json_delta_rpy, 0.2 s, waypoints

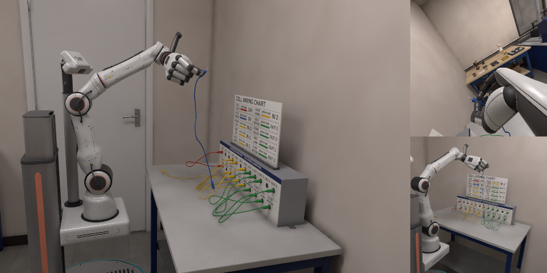R 451 -280 577, 74 -51 -43, -56 -83 1, 0, tips 26 53 155, 26 78 157, 9 64 89, -15 61 79, -32 60 72. Base. Camera 16 -1390 573, 37 91 -20, 93 -37 4

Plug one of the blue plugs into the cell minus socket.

{"arm": {"position": {"x": 15.6, "y": 49.2, "z": -9.5}, "rotation": {"roll": 2.2, "pitch": 2.9, "yaw": 7.1}, "thumb": {"thumb_x": 4.0, "thumb_y": 21.8, "thumb_z": -12.1}, "index": {"index_x": 4.0, "index_y": -18.1, "index_z": -11.1}, "middle": {"middle_x": 0.4, "middle_y": -0.3, "middle_z": -0.3}, "ring": {"ring_x": -0.2, "ring_y": 0.0, "ring_z": -0.1}, "little": {"little_x": 0.8, "little_y": 0.0, "little_z": 0.1}}}
